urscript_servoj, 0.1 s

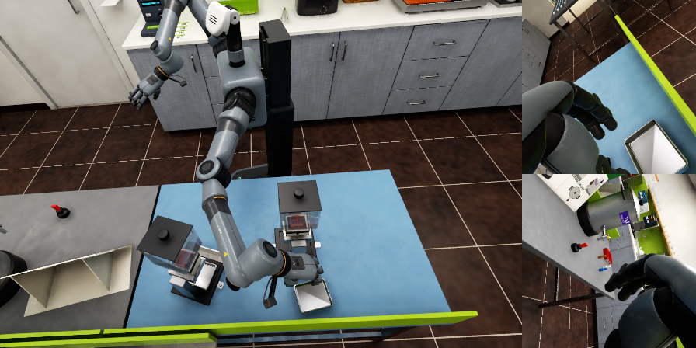R joints 148 69 -119 132 -114 46 -127, 477 -48 1018, 54 -25 -80, 66 72 22, 86, tips 16 -4 124, 28 98 125, 6 98 124, -17 98 121. L joints 54 68 113 45 -110 -87 75, 11 825 924, -1 0 -100, 100 -2 -1, 46, tips 17 -15 124, 26 -78 125, 6 -78 125, -15 -78 121. Torso joints 529. Base. Camera 117 1032 1707, -7 -62 -78, -98 20 -7
servoj([2.5841, 1.2025, -2.0804, 2.3098, -1.9984, 0.8089, -2.2163]) # right
rq_move(27) # right
set_thumb([0.016, -0.004, 0.124]) # right
set_index([0.028, 0.098, 0.125]) # right
set_middle([0.006, 0.098, 0.124]) # right
set_ring([-0.017, 0.098, 0.121]) # right
servoj([0.9430, 1.1947, 1.9716, 0.7830, -1.9193, -1.5159, 1.3132]) # left
rq_move(133) # left
set_thumb([0.017, -0.015, 0.124]) # left
set_index([0.026, -0.078, 0.125]) # left
set_middle([0.006, -0.078, 0.125]) # left
set_ring([-0.015, -0.078, 0.121]) # left
set_torso([0.529])
set_base([0.000, 0.000, 0.0000])

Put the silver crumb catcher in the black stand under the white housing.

servoj([2.5838, 1.2005, -2.0800, 2.3094, -1.9989, 0.8102, -2.2151]) # right
set_index([0.028, 0.097, 0.124]) # right
servoj([0.8427, 1.1652, 2.0812, 0.7196, -1.8976, -1.4779, 1.4106]) # left
rq_move(132) # left
set_index([0.027, -0.078, 0.125]) # left
set_ring([-0.016, -0.078, 0.121]) # left
set_base([0.000, 0.000, 0.0002])
